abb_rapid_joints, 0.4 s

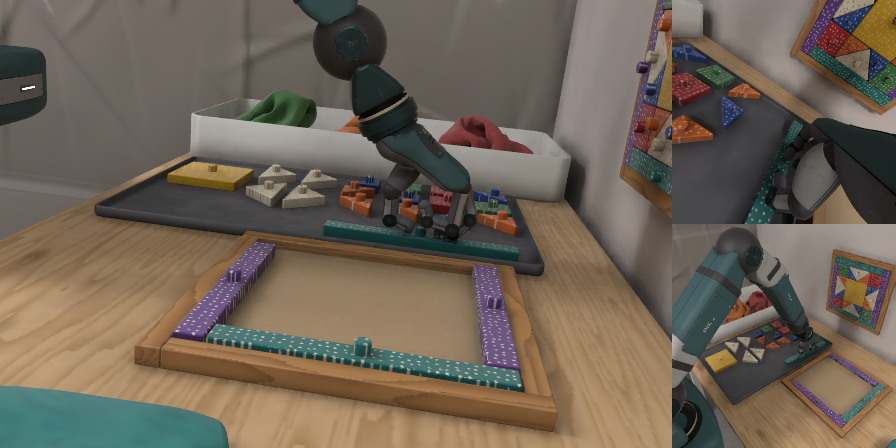R joints -7 42 106 -2 17, 630 95 805, -6 17 -98, 99 -11 -8, 11, tips 17 28 107, 18 66 108, 6 43 74. Torso joints 591. Base. Camera 586 -661 1033, -7 96 -28, 99 10 9
MoveAbsJ [-7.1,42.3,106.4,-2.1,17.0], vmax, fine, tool0;
g_MoveTo 11.2;
Set_thumb [17.1,28.2,106.8];
Set_index [17.5,65.7,108.0];
Set_middle [6.1,43.3,73.7];
Set_torso [590.9];
Set_base [0.0,0.0,0.0];

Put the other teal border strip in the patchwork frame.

g_MoveTo 6.6;
Set_thumb [16.8,28.4,106.8];
Set_index [18.2,56.8,108.2];
Set_middle [6.1,43.3,73.1];
Set_base [-0.1,0.0,0.0];
